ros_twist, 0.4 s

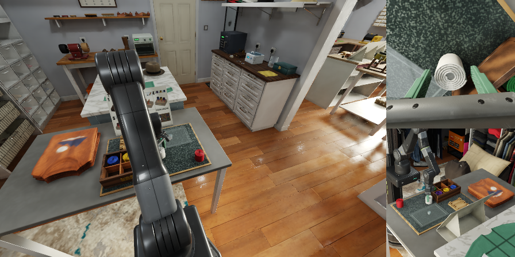R 528 -36 62, 0 0 -100, -70 71 0, 72. Base. Camera -88 -28 728, 72 -25 -65, -33 -94 0

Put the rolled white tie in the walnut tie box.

twist: {linear: {x: 0.001, y: -0.002, z: -0.001}, angular: {x: 0.00, y: 0.00, z: 0.00}}
gripper: {position: 0.032}
cmd_vel: {linear: {x: 0.000, y: 0.000}, angular: {z: 0.000}}
